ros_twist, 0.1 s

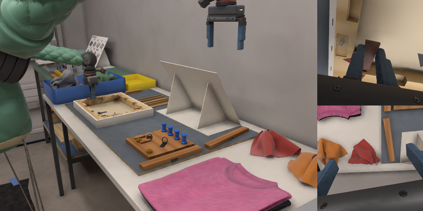R 704 -458 409, 0 0 -100, 0 100 0, 110. L 669 430 70, 0 -1 -100, -17 -98 1, 19. Base. Camera -107 -1094 530, 60 74 -30, 76 -64 -4

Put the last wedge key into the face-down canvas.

right_twist: {linear: {x: 0.000, y: 0.000, z: 0.000}, angular: {x: 0.00, y: 0.00, z: 0.00}}
right_gripper: {position: 0.110}
left_twist: {linear: {x: -0.005, y: 0.001, z: -0.037}, angular: {x: 0.00, y: 0.00, z: 0.00}}
left_gripper: {position: 0.000}
cmd_vel: {linear: {x: 0.000, y: 0.000}, angular: {z: 0.00}}
